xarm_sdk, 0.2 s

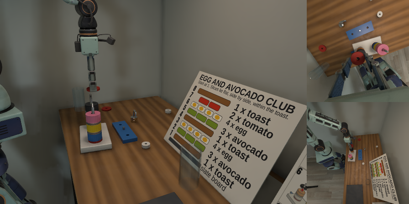R 366 -90 210, 1 1 -100, -50 -87 -1, 50. Base. Camera -108 -864 452, 68 65 -34, 69 -73 1
arm.set_servo_cartesian([365.6, -89.6, 209.8, -179.3, 0.0, -29.9])
arm.set_gripper_position(309)
base.move(0.0, 0.0, 0.0)

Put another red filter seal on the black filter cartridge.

arm.set_servo_cartesian([349.4, -95.3, 208.1, -179.7, 0.2, -28.8])
arm.set_gripper_position(236)
base.move(0.0, 0.1, 0.0)
